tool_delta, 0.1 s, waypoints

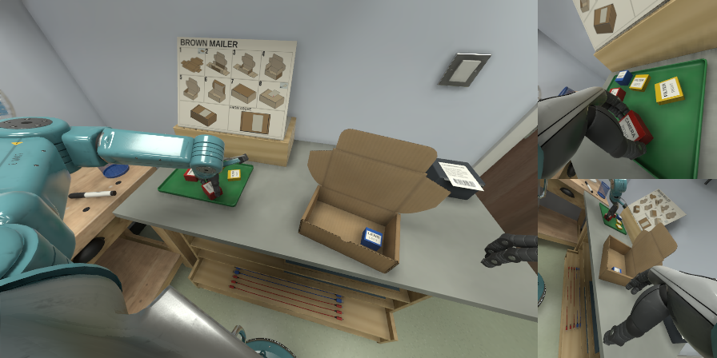R 395 301 77, 0 100 1, -51 0 86, 85, tips 15 -3 124, 21 97 125, 4 97 125. L -187 427 402, 0 100 0, 64 0 -77, 52, tips 15 -11 125, 21 -78 125, 4 -77 126. Base. Head 29 44. Camera 1335, 0 70 72, 100 0 0

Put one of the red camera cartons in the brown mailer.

R500501500500500500499t500500500m500500500 L500500500500500502485t501484498i500509498m500506499 B500500500 E497499
